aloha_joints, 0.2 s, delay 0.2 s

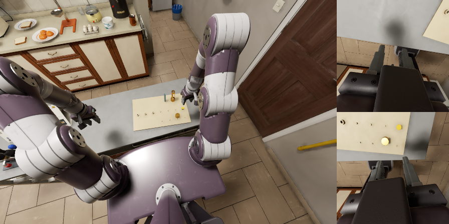R joints 12 40 -13 138 -163 -12 142, 380 -245 1053, 8 5 -100, 15 -99 -3, 43. L joints 20 25 15 115 0 25 -20, 383 307 1068, 0 0 -100, 0 -100 0, 37. Torso joints 856. Base. Camera 4 -19 1713, 45 -12 -89, -27 -96 0
[0.355, 0.436, 0.270, 1.999, -0.002, 0.432, -0.353, 0.39, 0.213, 0.690, -0.221, 2.409, -2.839, -0.205, 2.483, 0.46, 0.856, 0.000, 0.000, 0.000]

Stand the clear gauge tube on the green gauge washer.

[0.356, 0.436, 0.270, 1.999, -0.001, 0.432, -0.356, 0.39, 0.211, 0.689, -0.221, 2.409, -2.841, -0.205, 2.486, 0.46, 0.856, 0.001, -0.085, 0.000]
